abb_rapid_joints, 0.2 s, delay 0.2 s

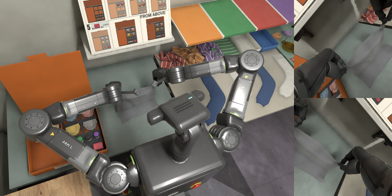R joints 126 41 -117 125 -112 62 -99, 450 -117 975, 0 0 -100, 98 18 0, 0, tips 11 42 124, 18 50 125, 6 45 62, -10 43 56, -22 42 51. L joints 113 43 -105 125 64 -68 75, 446 102 962, 0 0 -100, -97 25 0, 0, tips 15 -39 122, 17 -54 124, 7 -45 63, -10 -43 56, -22 -42 51. Torso joints 251. Base. Camera -114 215 1901, 46 -23 -86, -34 -94 7
T_ROB_R: MoveAbsJ [125.8,41.3,-117.3,124.9,-111.9,61.9,-99.3], vmax, fine, tool0;
T_ROB_R: g_MoveTo 0.0;
T_ROB_R: Set_thumb [11.2,42.4,124.2];
T_ROB_R: Set_index [18.2,50.5,125.4];
T_ROB_R: Set_middle [6.2,45.3,62.5];
T_ROB_R: Set_ring [-10.0,43.3,55.6];
T_ROB_R: Set_little [-22.0,42.1,51.0];
T_ROB_L: MoveAbsJ [112.9,43.1,-104.9,125.2,63.7,-67.8,75.5], vmax, fine, tool0;
T_ROB_L: g_MoveTo 0.0;
T_ROB_L: Set_thumb [15.1,-39.3,122.3];
T_ROB_L: Set_index [17.0,-53.6,123.9];
T_ROB_L: Set_middle [6.6,-44.7,63.2];
T_ROB_L: Set_ring [-9.8,-42.7,55.6];
T_ROB_L: Set_little [-21.8,-42.2,50.8];
Set_torso [251.1];
Set_base [0.0,0.0,0.0];

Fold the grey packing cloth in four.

T_ROB_R: MoveAbsJ [118.9,37.5,-118.7,112.7,-110.6,56.5,-106.3], vmax, fine, tool0;
T_ROB_R: Set_thumb [16.7,54.8,119.6];
T_ROB_R: Set_index [19.2,38.1,120.3];
T_ROB_R: Set_middle [6.2,45.0,62.7];
T_ROB_R: Set_ring [-10.0,43.2,55.5];
T_ROB_R: Set_little [-21.4,41.3,51.6];
T_ROB_L: MoveAbsJ [107.3,39.8,-106.3,113.7,64.3,-62.5,68.7], vmax, fine, tool0;
T_ROB_L: Set_thumb [16.3,-44.6,120.6];
T_ROB_L: Set_index [17.6,-47.9,121.5];
T_ROB_L: Set_middle [6.5,-44.7,63.1];
T_ROB_L: Set_ring [-9.7,-42.1,56.2];
T_ROB_L: Set_little [-21.2,-41.4,51.5];
Set_base [0.1,0.0,0.0];
